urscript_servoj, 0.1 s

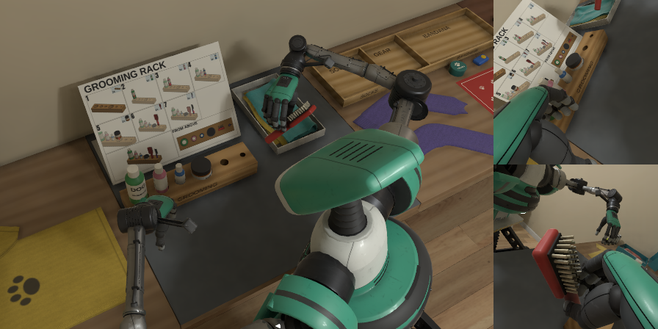R joints 116 91 -101 96 151 -96 -76, 370 -345 168, -22 39 -90, 4 92 39, 15, tips 15 33 124, 21 64 125, 4 61 125, -12 58 121, -28 60 109. L joints 116 60 -93 116 110 -59 -16, 467 99 163, 0 0 -100, -34 94 0, 75, tips 15 -2 124, 21 -92 126, 4 -92 126, -13 -92 122, -28 -94 107. Torso joints 175. Base. Camera -15 642 1272, 29 -57 -77, -88 -48 3
servoj([2.0215, 1.5934, -1.7630, 1.6766, 2.6422, -1.6696, -1.3285]) # right
rq_move(216) # right
set_thumb([0.015, 0.033, 0.124]) # right
set_index([0.021, 0.064, 0.125]) # right
set_middle([0.004, 0.061, 0.125]) # right
set_ring([-0.012, 0.058, 0.121]) # right
set_little([-0.028, 0.060, 0.109]) # right
servoj([2.0300, 1.0410, -1.6290, 2.0209, 1.9129, -1.0272, -0.2796]) # left
rq_move(55) # left
set_thumb([0.015, -0.002, 0.124]) # left
set_index([0.021, -0.092, 0.126]) # left
set_middle([0.004, -0.092, 0.126]) # left
set_ring([-0.013, -0.092, 0.122]) # left
set_little([-0.028, -0.094, 0.107]) # left
set_torso([0.175])
set_base([0.000, 0.000, 0.0000])

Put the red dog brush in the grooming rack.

servoj([2.0111, 1.5494, -1.7615, 1.6635, 2.6405, -1.6283, -1.2336]) # right
rq_move(254) # right
set_thumb([0.017, 0.057, 0.115]) # right
set_index([0.020, 0.049, 0.120]) # right
set_middle([0.005, 0.053, 0.122]) # right
set_ring([-0.013, -0.093, 0.122]) # left
set_little([-0.028, -0.094, 0.108]) # left
